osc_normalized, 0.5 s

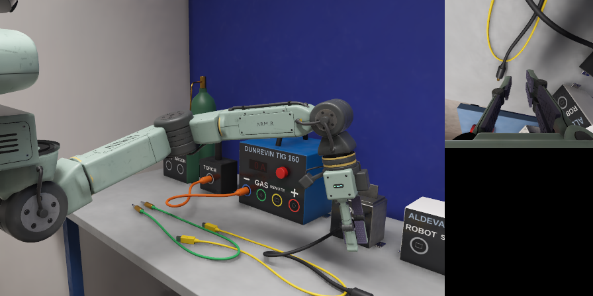R 711 -378 100, 7 -22 -97, 94 33 -1, 28. Base. Camera 23 -722 450, 67 70 -22, 72 -69 0

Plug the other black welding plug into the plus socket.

[-0.208, -0.155, -0.112, -0.077, -0.012, -0.501, 0.54, 0.000, 0.000, 0.000]
